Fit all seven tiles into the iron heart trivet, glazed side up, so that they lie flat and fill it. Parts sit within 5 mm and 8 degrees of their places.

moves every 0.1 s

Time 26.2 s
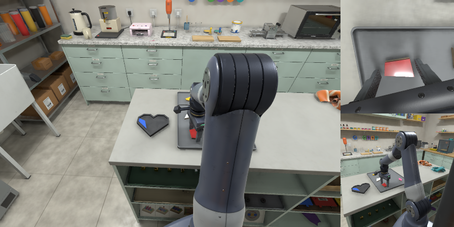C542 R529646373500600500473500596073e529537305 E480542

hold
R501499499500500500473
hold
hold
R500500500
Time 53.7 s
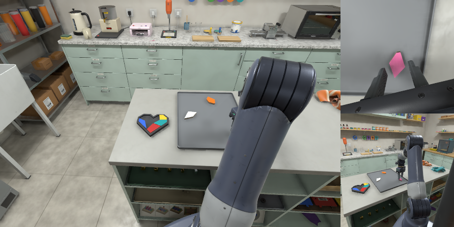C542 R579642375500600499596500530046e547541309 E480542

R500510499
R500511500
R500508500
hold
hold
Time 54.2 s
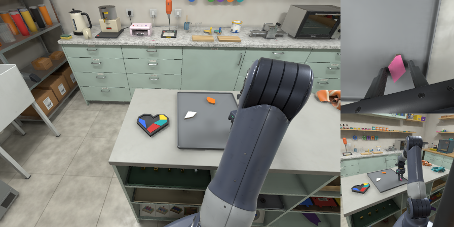C542 R579646375500600499596500530046e548543310 E480542

R499500499500499500473
hold
hold
R500499500
R500498500
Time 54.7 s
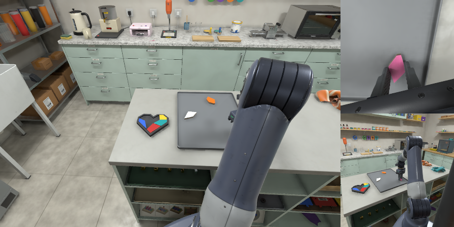C542 R579646375500600499595500530030e548543311 E480542

R500494499
R500489499
R500484499
R500483499
R500489500
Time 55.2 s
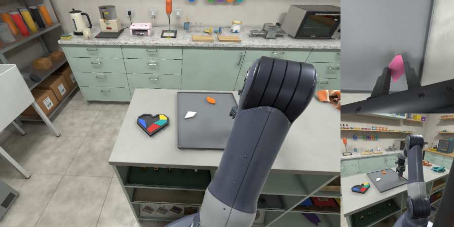C542 R579639375500600499595500530030e547541308 E480542

hold
R500500500
R500499499
R498499499
R492497501501501500500
R482495505500502500500
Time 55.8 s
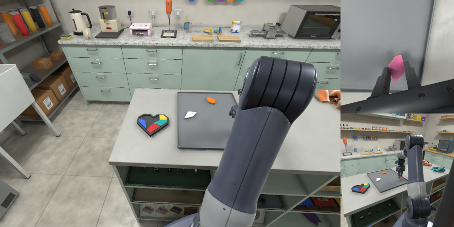C542 R578639375500600500595500530030e546540307 E480542

R466494508500503500500
R452495511500503500500
R445497513500503500500
R442498513500504501500
R441499513500504501500
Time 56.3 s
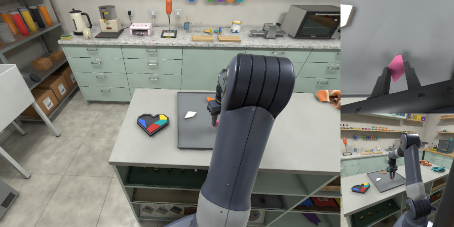C542 R553637381500600499597500524030e537539308 E480542

R442499512500504501500
R440499513500504501500
R442499512501504501500
R442499512501504500500
R441500513500504500500
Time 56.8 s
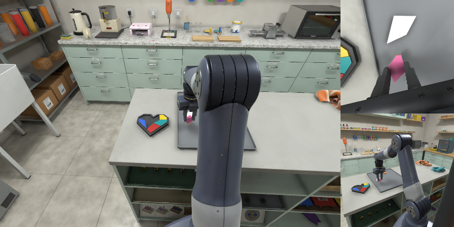C542 R521636388500600500599500516030e525541312 E480542

R442502514500504501500
R442503514500504501500
R442504513500504501500
R448505511500504501500
R461505508
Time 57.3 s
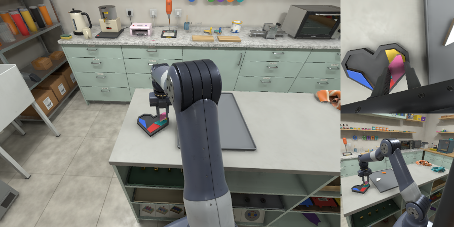C542 R490639395500600499600500509030e513548320 E480542

R477503505501502500500
R489501502
hold
hold
hold
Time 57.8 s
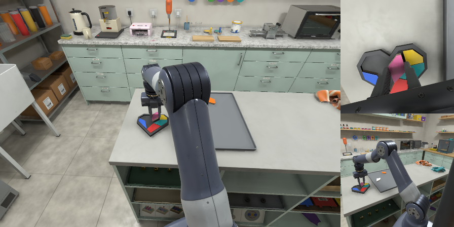C542 R483640396500600500600500507030e509550322 E480542

hold
hold
R502498499
hold
R502499499
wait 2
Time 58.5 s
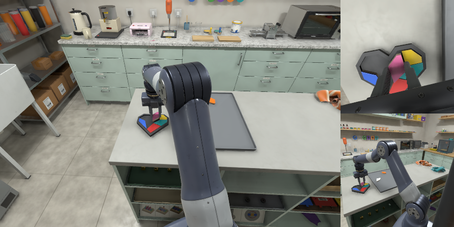C542 R484639396500600500600500507030e510549322 E480542

R501501500500499500500
R501504500
R501505500500499500500
R501505499
R502503498
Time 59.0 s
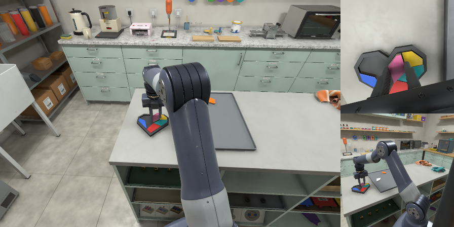C542 R484642396500600500600500508030e509550322 E480542

R502502498
R502502498
R501503499
R501502499
hold
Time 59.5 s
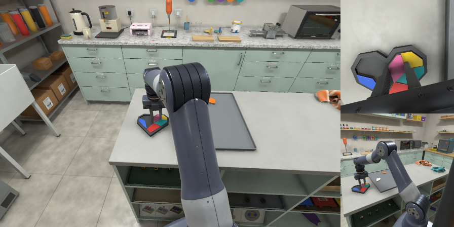C542 R484643396500600500600500508030e510550323 E480542

hold
R501499499500500501514
R501499499500500500507
R501499500500500500500
hold
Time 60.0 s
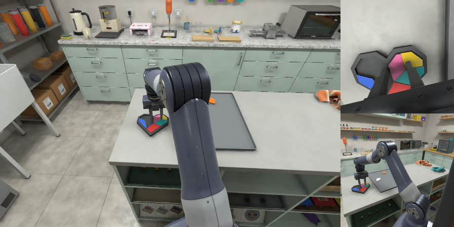C542 R484643396500600500600500509037e510550323 E480542

hold
hold
R500494499
R502488499500500500504
R508486503501498500500
R517488508501495500506
